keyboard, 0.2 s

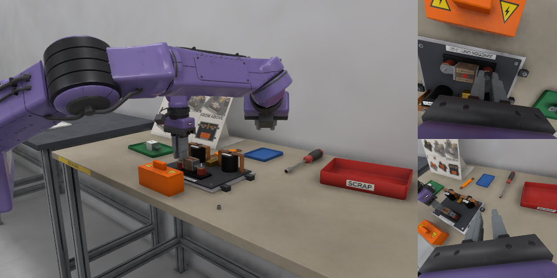R 136 176 824, 13 58 81, 99 0 -16, 22. L -97 317 1032, 0 100 0, -72 0 69, 17. Base. Camera 381, -1 25 97, 100 2 0

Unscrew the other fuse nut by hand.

L> a1 f1
